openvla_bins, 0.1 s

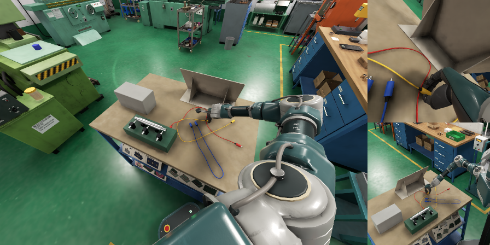R 178 -17 863, 0 63 78, 15 -77 62, 10, tips 15 34 125, 24 59 126, 6 60 125, -9 40 59, -21 40 53. Base. Head -30 52. Camera 687, 0 -61 -79

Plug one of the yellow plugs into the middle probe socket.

128 126 125 128 128 128 0 128 128 128 128 128 128 128 128 128 127 129 127 128 129 127 128 128 128 128 128
